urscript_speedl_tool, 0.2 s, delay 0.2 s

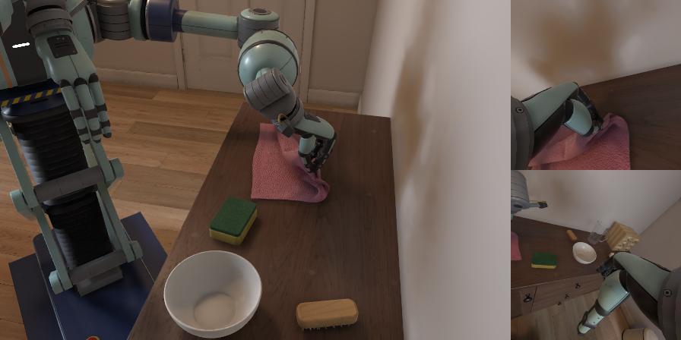R -272 373 627, 0 100 0, 54 0 -84, 96, tips 15 -12 123, 21 106 124, 4 106 125, -13 107 122. L 125 551 722, 2 100 2, -93 2 -38, 0, tips 14 -38 124, 21 -45 124, 4 -52 126, -13 -47 121. Camera 1418, 0 61 79, 100 0 0

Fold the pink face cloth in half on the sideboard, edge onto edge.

speedl(in_tool([0.000, 0.000, 0.000, 0.00, 0.00, 0.00]), a=5) # right
rq_move(0) # right
set_thumb([0.000, 0.000, 0.000]) # right
set_index([0.000, 0.000, 0.000]) # right
set_middle([0.000, 0.000, 0.000]) # right
set_ring([0.000, 0.000, 0.000]) # right
speedl(in_tool([0.029, 0.129, 0.055, 0.00, -0.02, 0.58]), a=5) # left
rq_move(255) # left
set_thumb([0.000, 0.000, 0.000]) # left
set_index([0.000, 0.000, 0.000]) # left
set_middle([0.000, 0.000, 0.000]) # left
set_ring([0.000, 0.000, 0.000]) # left
